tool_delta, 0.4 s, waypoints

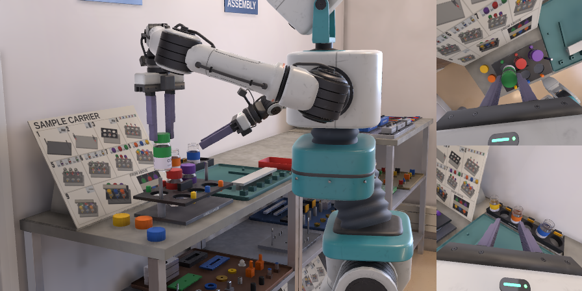R -51 319 1884, -86 50 6, 7 0 100, 51. L -153 232 1503, 0 100 0, 75 0 66, 42. Base. Camera 446, 0 17 99, 100 2 0

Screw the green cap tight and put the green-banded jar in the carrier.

R480570506471500517500 L497488520500500399490 B500500500
